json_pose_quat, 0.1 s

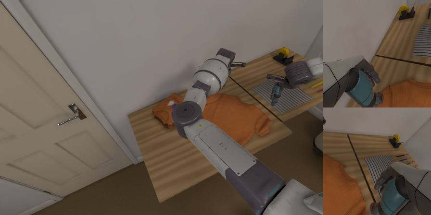R 619 -210 949, -16 17 -97, 67 -70 -23, 37, tips 21 29 153, 30 87 154, 6 87 154. L 866 -42 947, -15 10 -98, -84 52 18, 27, tips 22 -36 153, 30 -83 154, 6 -83 154. Base. Camera 168 459 1734, 64 -6 -77, -28 -95 -16
{"right": {"position": [0.619, -0.210, 0.949], "rotation": [0.110, -0.921, -0.371, 0.044], "gripper": 0.037, "thumb": [0.021, 0.029, 0.153], "index": [0.030, 0.087, 0.154], "middle": [0.006, 0.087, 0.154]}, "left": {"position": [0.866, -0.042, 0.947], "rotation": [0.040, 0.484, -0.871, -0.081], "gripper": 0.027, "thumb": [0.022, -0.036, 0.153], "index": [0.030, -0.083, 0.154], "middle": [0.006, -0.083, 0.154]}, "base": [0.000, 0.000, 0.000]}

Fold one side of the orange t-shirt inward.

{"right": {"position": [0.628, -0.204, 0.950], "rotation": [0.096, -0.907, -0.408, 0.041], "middle": [0.006, 0.088, 0.154]}, "left": {"position": [0.849, -0.009, 0.948], "rotation": [0.038, 0.514, -0.854, -0.068], "gripper": 0.029, "thumb": [0.021, -0.032, 0.154], "index": [0.030, -0.084, 0.155], "middle": [0.006, -0.084, 0.155]}}
